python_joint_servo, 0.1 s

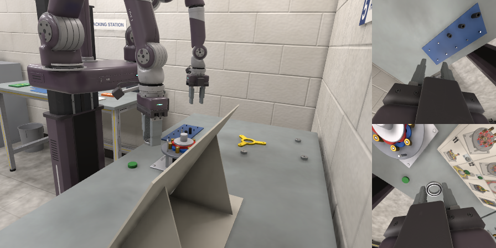R joints 0 24 34 104 -1 17 -59, 397 -192 148, 1 0 -100, 86 -50 1, 41. L joints 31 16 41 116 -2 8 -73, 287 323 146, -1 0 -100, -70 -72 1, 40. Torso joints 798. Base. Camera 781 -737 409, -43 85 -31, 88 47 4
right.servo_j([0.004, 0.424, 0.599, 1.807, -0.014, 0.304, -1.035])
right.gripper.move(0.041)
left.servo_j([0.536, 0.276, 0.710, 2.018, -0.028, 0.145, -1.282])
left.gripper.move(0.040)
torso.move(0.798)
base.move(0.000, 0.000, 0.000)

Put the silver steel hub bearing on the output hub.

right.servo_j([0.002, 0.427, 0.598, 1.804, -0.020, 0.307, -1.027])
right.gripper.move(0.031)
left.servo_j([0.536, 0.279, 0.709, 2.016, -0.023, 0.146, -1.287])
base.move(-0.012, -0.005, -0.051)
